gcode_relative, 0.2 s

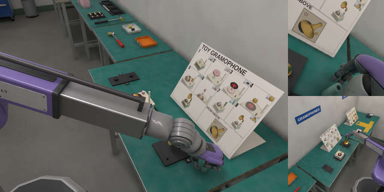R 711 -399 34, 0 0 -100, 96 -27 0, 37, tips 15 22 122, 24 74 123, 6 73 123, -9 31 78, -18 32 70. Base. Camera 334 -717 692, 33 71 -62, 91 -42 -1

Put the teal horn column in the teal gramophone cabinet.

G91 G1 X-0.8 Y1.5 Z0.9 A0.0 B0.0 C0.0 S26.9
M100 (thumb) -0.2 5.7 -0.1
M100 (index) 0.2 -5.0 0.0
M100 (middle) 0.0 -6.1 0.0
